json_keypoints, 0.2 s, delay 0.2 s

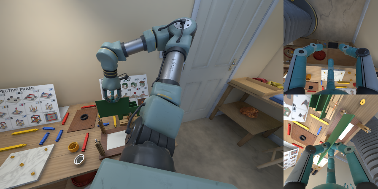R 267 -464 296, 13 -2 -99, -42 90 -7, 1, tips 0 -10 147, 6 5 146, -5 5 146. L 481 171 182, 0 0 -100, 50 87 0, 49, tips 0 33 147, 28 -16 146, -28 -16 147. Base. Head -80 35. Camera 39 -88 620, 14 -81 -57, -98 -17 0
{"right": {"points": [251.9, -461.7, 414.8, 271.3, -473.7, 296.5, 262.6, -455.0, 295.0], "thumb": [0.0, -10.1, 147.2], "index": [5.9, 4.9, 145.9], "middle": [-5.5, 4.8, 146.2]}, "left": {"points": [481.2, 170.8, 302.4, 498.5, 200.7, 182.4, 464.0, 140.6, 182.4], "thumb": [0.0, 33.0, 146.7], "index": [27.9, -16.1, 146.4], "middle": [-28.3, -16.4, 146.5]}, "base": [0.0, 0.0, 0.000], "head": [-1.396, 0.610]}

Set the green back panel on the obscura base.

{"right": {"points": [253.4, -460.0, 400.2, 272.7, -471.8, 281.9, 264.3, -453.7, 280.4], "thumb": [1.0, 2.6, 140.9], "index": [-6.1, -3.3, 137.3], "middle": [6.5, -3.8, 137.6]}, "left": {"points": [481.7, 171.0, 302.2, 498.8, 200.8, 182.1, 464.4, 140.8, 182.2], "thumb": [0.0, 33.9, 146.7], "index": [27.6, -15.8, 145.8], "middle": [-28.4, -16.5, 146.5]}, "base": [0.0, 0.0, -0.001]}
